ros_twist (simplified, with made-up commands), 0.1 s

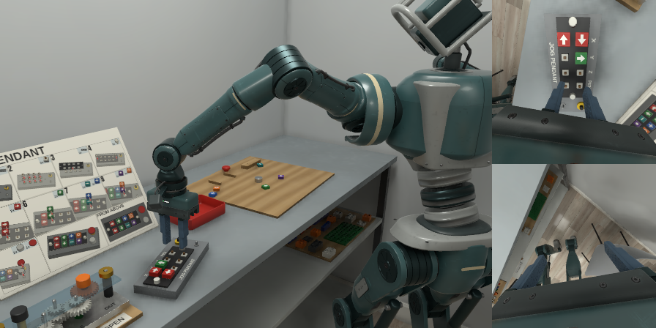R 358 -212 205, 0 0 -100, 0 -100 0, 110. L -51 702 69, -1 0 -100, 60 80 0, 35. Base. Camera -919 695 549, 93 -17 -33, -18 -98 0

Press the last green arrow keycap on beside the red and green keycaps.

right_twist: {linear: {x: 0.000, y: 0.000, z: 0.000}, angular: {x: 0.00, y: 0.00, z: 0.00}}
right_gripper: {position: 0.110}
left_twist: {linear: {x: 0.177, y: -0.139, z: -0.003}, angular: {x: -0.09, y: -0.04, z: -0.89}}
left_gripper: {position: 0.035}
cmd_vel: {linear: {x: 0.000, y: 0.000}, angular: {z: 0.00}}
